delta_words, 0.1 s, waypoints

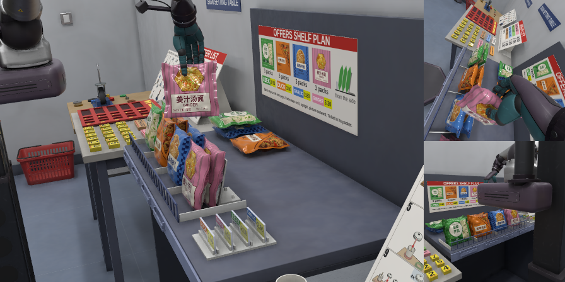R -91 227 1389, 0 99 -14, 1 14 99, 27, tips 16 25 124, 21 67 125, 4 67 125, -13 66 122, -27 65 109. Base. Camera 527, -3 30 95, 100 8 0

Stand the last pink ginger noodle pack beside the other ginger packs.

R left 10 down 3 near 56 tipaway 3 cw 19 tipright 1 close 15t498533487i499482494m500491497r501496498l501498500 B500500500
